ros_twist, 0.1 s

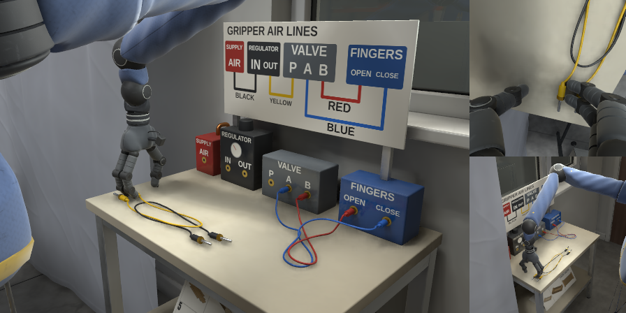R 711 71 22, 0 1 -100, -99 16 0, 69, tips 0 -47 175, 15 45 176, -15 45 177. Camera -191 -627 447, 87 40 -29, 42 -91 -1

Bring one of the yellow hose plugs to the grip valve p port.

twist: {linear: {x: -0.002, y: -0.002, z: -0.031}, angular: {x: 0.00, y: 0.00, z: 0.00}}
gripper: {position: 0.047}
thumb: {thumb_x: 0.000, thumb_y: 0.038, thumb_z: -0.042}
index: {index_x: 0.000, index_y: -0.028, index_z: -0.012}
middle: {middle_x: 0.000, middle_y: -0.023, middle_z: -0.017}
